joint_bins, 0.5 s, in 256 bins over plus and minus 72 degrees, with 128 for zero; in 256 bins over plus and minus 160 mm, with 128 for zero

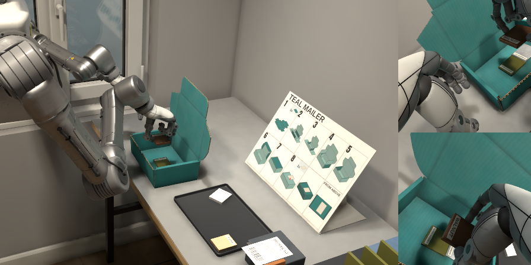R joints 28 4 -58 101 -9 -95 65, 540 65 857, 1 -1 -100, 100 -1 1, 29, tips 15 20 123, 17 81 125, 7 49 68, -11 46 60. L joints 14 62 -49 129 23 -53 59, 492 240 863, -5 -17 -98, -97 26 0, 53, tips 13 -16 134, 25 -85 136, 6 -86 135, -11 -86 131. Torso joints 791. Base. Camera -51 -1369 1775, 40 77 -50, 91 -42 8

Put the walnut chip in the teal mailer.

141 121 113 99 135 143 149 33 128 128 128 128 128 128 128 128 128 128 128 128 128 128 128 128 128 128 128 130 128 128 128 128 128 128 128 128 128 128 128 128 128 128 128 128
